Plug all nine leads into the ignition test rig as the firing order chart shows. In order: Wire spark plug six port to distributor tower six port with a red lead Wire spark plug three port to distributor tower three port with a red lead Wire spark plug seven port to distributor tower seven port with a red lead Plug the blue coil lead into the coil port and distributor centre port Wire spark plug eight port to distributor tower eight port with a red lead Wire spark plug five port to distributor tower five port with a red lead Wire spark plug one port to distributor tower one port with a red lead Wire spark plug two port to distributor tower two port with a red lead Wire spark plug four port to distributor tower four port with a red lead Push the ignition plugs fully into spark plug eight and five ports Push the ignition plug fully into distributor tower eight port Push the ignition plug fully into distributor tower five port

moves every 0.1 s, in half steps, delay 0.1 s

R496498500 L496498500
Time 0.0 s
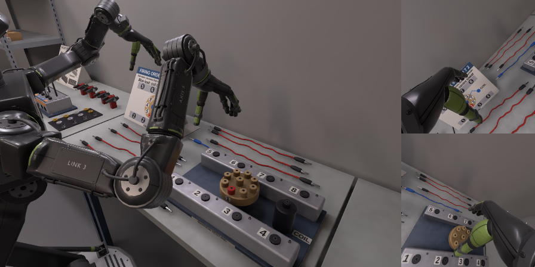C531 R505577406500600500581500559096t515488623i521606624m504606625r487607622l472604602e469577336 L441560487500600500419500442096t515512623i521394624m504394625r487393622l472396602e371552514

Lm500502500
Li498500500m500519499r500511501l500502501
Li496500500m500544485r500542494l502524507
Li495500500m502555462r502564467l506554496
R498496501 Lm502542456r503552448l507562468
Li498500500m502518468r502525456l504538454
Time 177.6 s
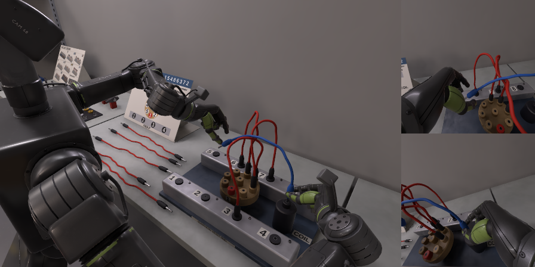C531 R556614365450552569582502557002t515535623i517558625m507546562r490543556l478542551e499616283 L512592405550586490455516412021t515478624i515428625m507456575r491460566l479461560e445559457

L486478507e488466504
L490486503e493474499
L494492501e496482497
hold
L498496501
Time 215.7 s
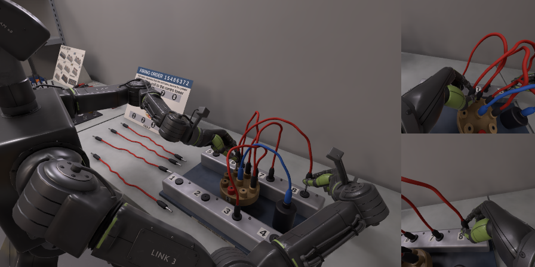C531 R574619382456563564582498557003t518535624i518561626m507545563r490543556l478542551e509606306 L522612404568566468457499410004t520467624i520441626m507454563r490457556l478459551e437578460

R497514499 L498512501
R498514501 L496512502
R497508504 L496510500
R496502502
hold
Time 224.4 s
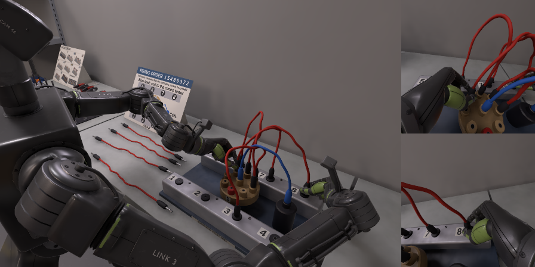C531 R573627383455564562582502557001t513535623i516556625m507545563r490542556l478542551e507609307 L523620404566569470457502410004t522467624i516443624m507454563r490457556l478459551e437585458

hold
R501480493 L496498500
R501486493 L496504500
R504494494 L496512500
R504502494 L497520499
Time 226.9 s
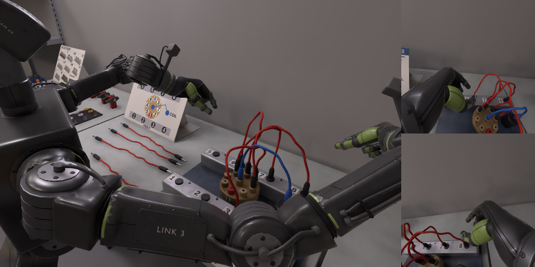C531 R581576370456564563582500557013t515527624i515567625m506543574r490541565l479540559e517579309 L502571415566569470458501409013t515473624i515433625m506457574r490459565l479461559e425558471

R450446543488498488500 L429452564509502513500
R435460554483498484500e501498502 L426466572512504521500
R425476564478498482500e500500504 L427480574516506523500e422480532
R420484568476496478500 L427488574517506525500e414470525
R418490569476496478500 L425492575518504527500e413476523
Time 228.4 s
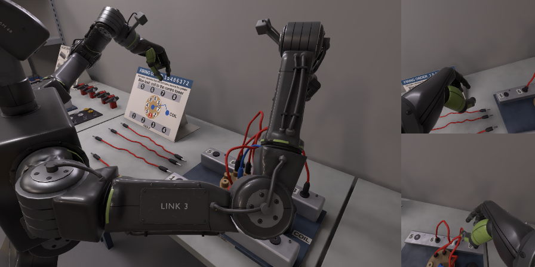C531 R550562398478592533579497561013t515527624i515567625m506543574r490540566l478539560e518573318 L464560451533593487450505414013t515473624i515433625m506457574r490460566l478461560e385548485

B497512500
R496498500 B494525500
B491537500
B489546500
L490498507499500498500 B488552499
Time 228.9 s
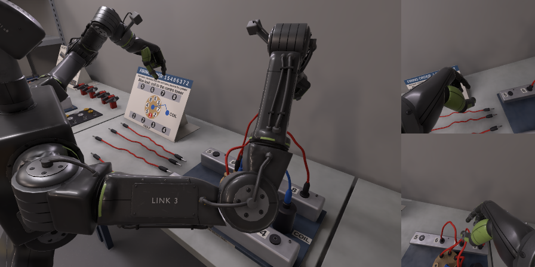C531 R541563406478591534579497561013t515527624i515567625m506543574r490540566l478539560e507573329 L455560459533594487450506414013t515473624i515433625m506457574r490460566l478461560e372548495

L498498501 B487556499
L503498496 B487555500
B488551500
B490543500
B492534500
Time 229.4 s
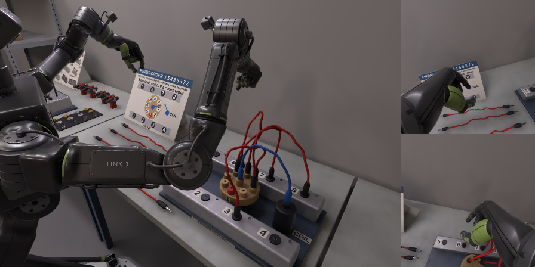C531 R517562427478592533579497561013t515527624i515567625m506543574r490540566l478539560e485573348 L432560481534593486449506414013t515473624i515433625m506457574r490460566l478461560e352548515

B494522500
B497510499
hold
hold
hold
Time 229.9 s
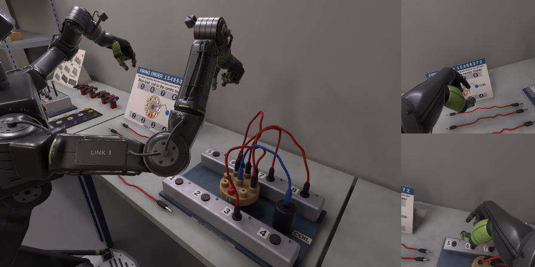C531 R512563431478592534579497561013t515527624i515567625m506543574r490540566l478539560e480574351 L427559485533593487449506414013t515473624i515433625m506457574r490460566l478461560e348547519

hold
hold
hold
hold
hold
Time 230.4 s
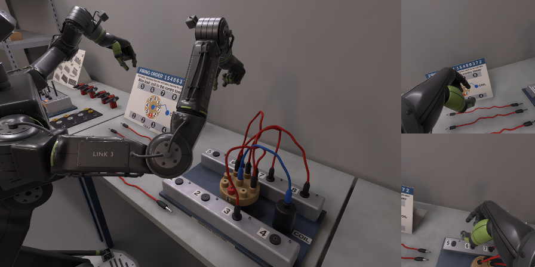C531 R511562431478592534579497561013t515527624i515567625m506543574r490540566l478539560e480573352 L426560485533593486449506414013t515473624i515433625m506457574r490460566l478461560e347548519

R487506506496500497500 L490506507503500505500
R472514520492498493500 L478516522507502510500
R454528538484498486500 L460528542512504514500
R438538551478498482500 L450540556514504520500
R430544557474496479500 L444550563517504525500
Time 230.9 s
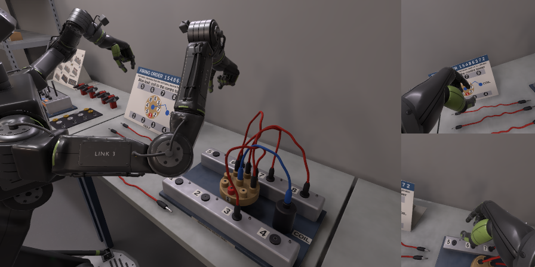C531 R507566435483595527578496562013t515527624i515567625m506543574r490540566l478539560e480574354 L422563490527596491448506415013t515473624i515433625m506457574r490460566l478461560e343550520

R429548560473496477500 L443556566518504527500
R427556556473496477500 L447562564519506529500
R425562552473496477500 L451568560519506529500
R430570543473496477500 L457578553519506529500
R437578535474496479500 L464584545520504528500e469528500
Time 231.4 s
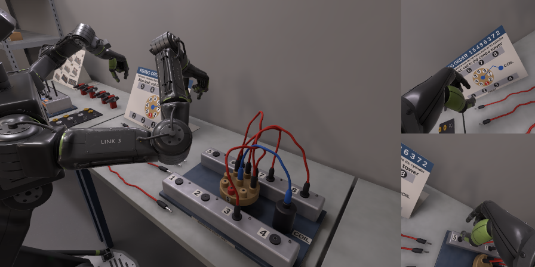C531 R486584452505600500575496566013t515527624i515567625m506543574r490540566l478539560e478576372 L405582511499600508441506419013t515473624i515433625m506457574r490460566l478461560e326561521

R451588527474496479500 L472590538520504528500e480526501
R462594519475496477500 L477592534518506527500e493528499
R469598509475496477500 L481598529518506527500e498528501
R473598504474496479500e483528533 L486600527520504526500e511528504
R477598503474496479500e480528532 L489602523520504526500e522530505
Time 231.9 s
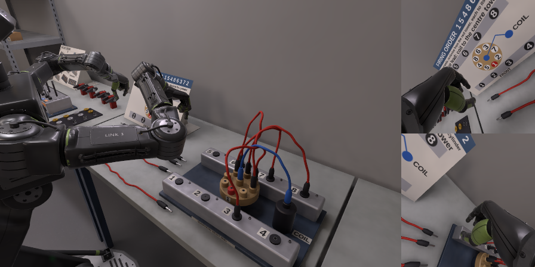C531 R476607457525594478572497569013t515527624i515567625m506543574r490540566l478539560e474582382 L398606521476594524436503423013t515473624i515433625m506457574r490460566l478461560e323566521

R480598501476496478500e477532531 L490602521520506526500
R480596501480496481500e477536529 L492594520516506523500
R480584501482496486500 L494580514513504518500
R484560499488498490500 L495558507510502511500
R492534497495500494500 L496534502505502506500
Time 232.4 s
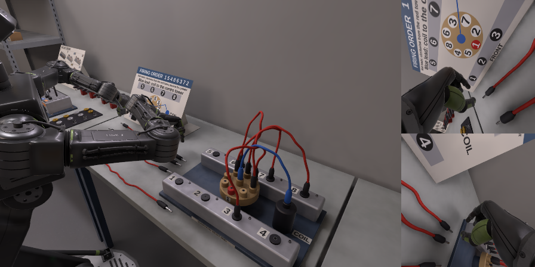C531 R471633457542581460569500572013t515527624i515567625m506543574r490540566l478539560e468591390 L394633528457581539433500426013t515473624i515433625m506457574r490460566l478461560e331575522

R496514497496500497500 L497514499
hold
R499498498
hold
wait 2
R500498496 L500496496
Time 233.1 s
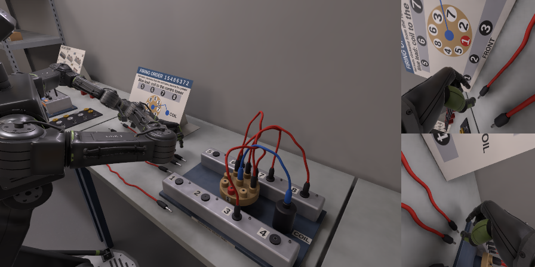C531 R470638458544579457569500572013t515527624i515567625m506543574r490540566l478539560e466593392 L394638529455579542432500427013t515473624i515433625m506457574r490460566l478461560e332577522

R501498493 L502496495
hold
hold
hold
R500506496 L500506496
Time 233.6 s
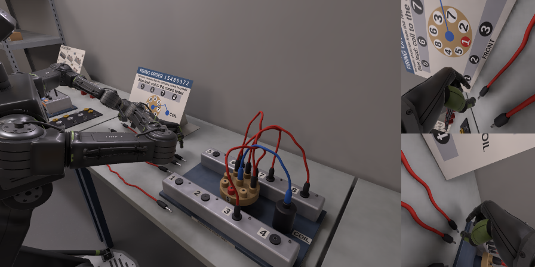C531 R470638457544579457569500572013t515527624i515567625m506543574r490540566l478539560e466593392 L394637529455579542432500427013t515473624i515433625m506457574r490460566l478461560e332577522

R500516496502498499500 L499516494
R501530493 L498528492500502500500
R500536491 L499536494
R501536493501500502500 L500536496
R500530496t500505500i500496500 L500530496t500496500i500504500
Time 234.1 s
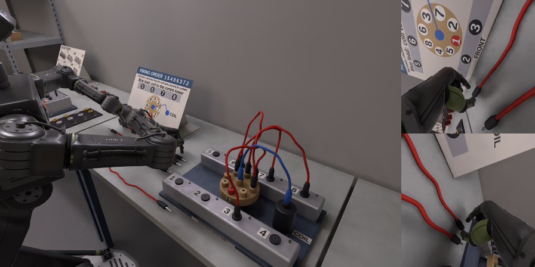C531 R470645456545579458568500573013t515527624i515567625m506543574r490540566l478539560e466596390 L394645528455579542432500427013t515473624i515433625m506457574r490460566l478461560e333580522

R499520498 L498518496e509500500
R499508498i500495500 L499508498t500496500e504500500
Rt501504500i501495500 L499502498t500496500i500504500e502502499
Rt501504500i501494500 Lt500496500
Rt501504500i501493500 Lt501496500i501505500
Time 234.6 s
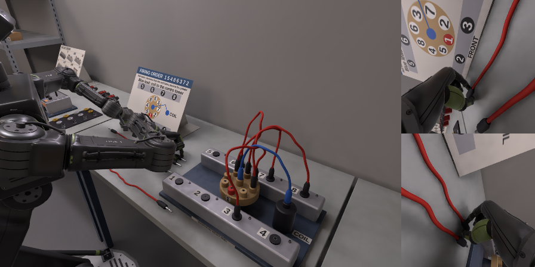C531 R470648456545579458568500573006t515532624i515563626m506543574r490540566l478539560e465599390 L394648528455579542431500427006t514468624i515437625m506457574r490460566l478461560e335581521

R499500498t501500500i500496499 L498500496t501500500i501503500
R498492496t502516494i503482493m500500499r500501499l501500499 L500490496t502484494i503516494m500500499r500500499l501499499
R496478497t504532485i507467483m500500497r500500497l501500497 L502476495t504468486i506531485m500500497r500500497l501500497
R496458500t505539480i508464480e508472507 L504456494t505463481i507535480
R494446501t504531486i506471486m500500497r500500497e507468510 L505446491t504470486i505528486m500500497r500500497l501500497
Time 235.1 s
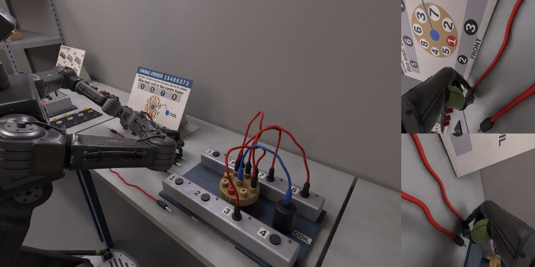C531 R470645456544579458569500573002t515534624i516559625m506544573r490540564l479539558e465598390 L395645528455579542431500427002t514466624i516440625m506456572r490460564l479461558e335581522

R496452500t503523491i504479491m500500497r500500497l501501497 L503452492t503478491i503521491m500500497r500500497l501499497
R498466501t502520492i503481492m500500497 L501466493t503481493i503519493m500500497
R500482500m500500497r500500497 L500482496501502502500m500500497r500500497l500500498
Ri503480492m500500497r500500497l500500498 L501492497m500500497r500499497l500500498
hold
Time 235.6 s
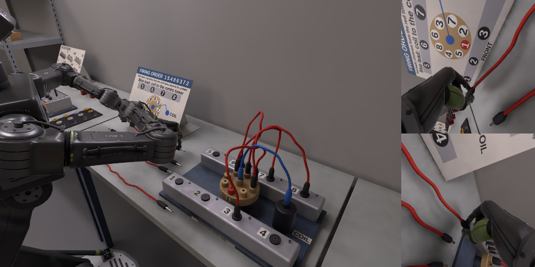C531 R469636457544579458568500573003t515534624i515560625m506544568r490540560l479540554e466592391 L395636527455579542431500428003t514465624i515439625m507456568r490460560l479460554e334577522

Rm500500497r500501497l500500498 Lm500500497r500499498l500499498
R498498496
Rm500500497l500501499 Lm500500497r500499498
hold
Rt503520492m500501498r499501499l500501499 Lm500499498l500499499
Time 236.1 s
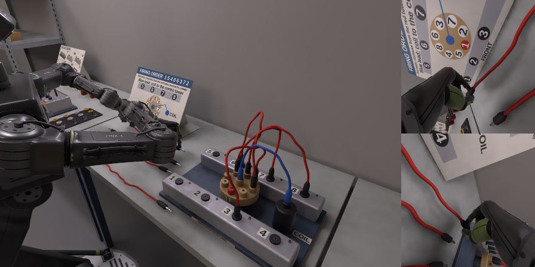C531 R469636457544579458568500573003t515534624i516560625m506544564r490541557l479541552e466592391 L395636527455579543431500428003t514465624i515439625m507456563r490459557l479459552e334577522

Lr499499499
hold
R502492495502500499500r500502499l500501499 L503492496499500498500
R504482489504502500500 L508482494496500497500
R505466479511506504500 L515464490493502495500
R507444470518510505500 L527446487488502490500
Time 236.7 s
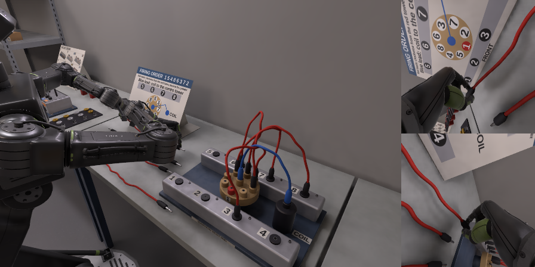C531 R470635456544580459569499572003t515534624i516560625m506545563r490543556l478542551e467592390 L396635526456580542431500428003t514465624i515439625m507455563r490458556l478459551e334577522

R509428460523512506500 L539434485481504485500
R509426455529514508500t503523491i504478491e530468452 L548430481478506482500
R512428452531518509500t504527489i505474488e533450446 L555430475477506480500e512470501
R515432448533518508500t505531486i506470485e533444435 L563434469475506481500
R519442444531518509500t506535483i507466482e528446426 L567442465475506481500
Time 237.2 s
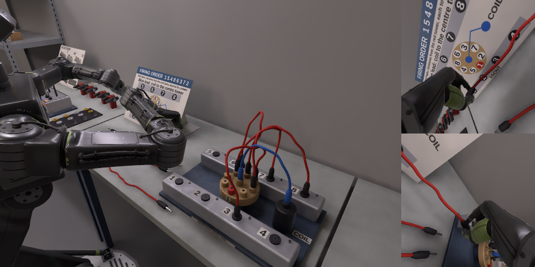C531 R472616445533591477579486560003t515535624i516560625m506545563r490543555l478542550e477581374 L410617521472592526427497432003t514465624i515439625m507455563r490458556l478459551e336569522

R524450441531518509500t506538480i508463479e521448421 L573452457474506479500
R528460439531518509500e515462412 L575462449476506478500
R529468437531518509500t505534483i507467482e508486407 L580472445477506480500
R531474436532518511500t504526489i505473488m500501499r500501499e501506402 L581480442475506481500t503481493r500499500
R530480438533516508500t503519493i504480492e493512401 L583486441475506481500
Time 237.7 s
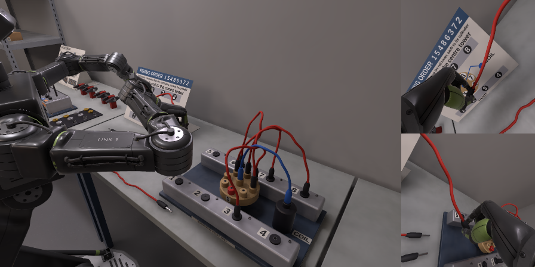C531 R478606432524597499588478542002t515535624i516560625m506545563r490543555l478542550e480574354 L430608509488599507423495436003t515465624i515439625m507455563r490458556l478459551e346567522

R530486438533516508500m500500499e484510401 L583490441476504478500
R532488442531518509500 L583492437476504478500t504479492i504522491
R532492447531518509500 L579494434476506478500t504475489i505526488
R532496448531516509500m500500501r500499501 L576500433477506480500t505470486i506529485
R532496448530516507500 L577500435477506480500t505467483i507533482
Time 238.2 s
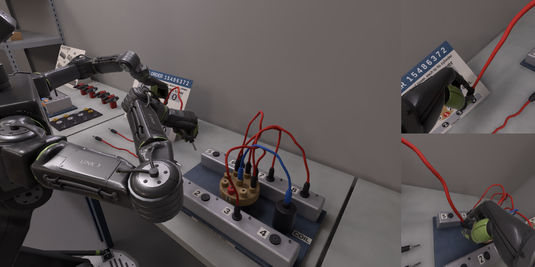C531 R487602417518595526595477520003t515535624i519560626m506545562r490544555l478542550e476577327 L454605491507598483419495442003t515465624i516440625m507455563r490457556l478459551e362570519

R532496448530518507500 L579500434477506480500t506463480i508536479e553524476
R533498450533518508500e454494425 L579502434476506478500t506460477i509539476e551526473
R534500452533516508500t504520493 L576504433476506478500e552530470
R533504455531516509500 L572508429475504481500e551532468
R533496459530518507500t505522491i501477490 L573502426477504480500i509540475
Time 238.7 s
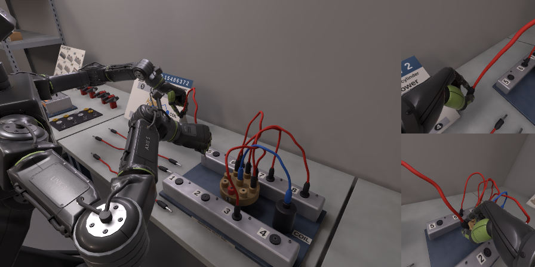C531 R498602403517583553598483496003t515535624i519560626m506545563r490543556l478542550e460575301 L479606469523588458415498448002t515464623i516440625m507455563r490457556l478459551e380579510

R533500459530518507500t504520492i500480491 L573510426477506480500
R536498460530516507500 L571510427476506478500
R535504463530516507500i501480492 L567516429477504480500
R532510466530516507500 L566518434478504482500
R526518472525514505500 L557520443480504483500e538528450
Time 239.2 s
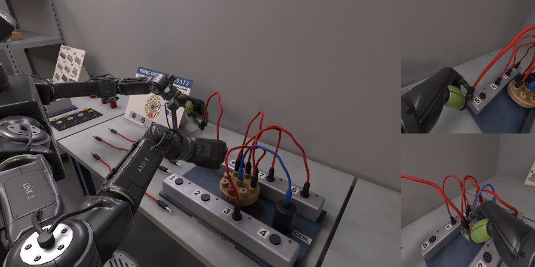C531 R509603393521566572597495476003t517535624i515561625m506545563r490543556l478542550e450570291 L500609448534571439412502453002t515464623i516439625m507455563r490457556l478459551e393590496

R519526480518510505500 L540526458487502487500e524526459
R512528488511506504500 L523528475491500491500
R504522496 L508524489
R500512500 L501512497t505467483i507536480r500499499
L497504499t504474489i506529486m500499498r500499498l500499499
